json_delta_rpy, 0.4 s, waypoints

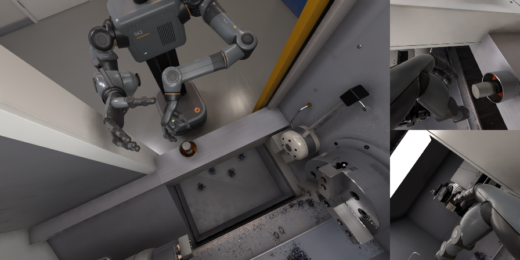R 613 -145 482, 65 74 17, 72 -68 13, 96, tips 17 -13 122, 29 106 124, 6 107 125, -18 107 121. L 565 -79 171, 71 23 -67, -30 95 1, 60, tips 17 -8 124, 27 -85 125, 6 -85 125, -13 -40 66. Camera 830 -58 865, -33 5 -94, 40 91 -9

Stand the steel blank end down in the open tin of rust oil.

{"right": {"position": {"x": 0.0, "y": 0.1, "z": 0.1}}, "left": {"position": {"x": -27.9, "y": 14.6, "z": 48.0}, "rotation": {"roll": -1.6, "pitch": 5.8, "yaw": 0.3}, "thumb": {"thumb_x": 0.1, "thumb_y": -0.1, "thumb_z": 0.0}, "index": {"index_x": -0.1, "index_y": 0.1, "index_z": -0.1}, "middle": {"middle_x": 0.0, "middle_y": -0.2, "middle_z": 0.0}, "ring": {"ring_x": -0.2, "ring_y": -0.2, "ring_z": -0.2}}}
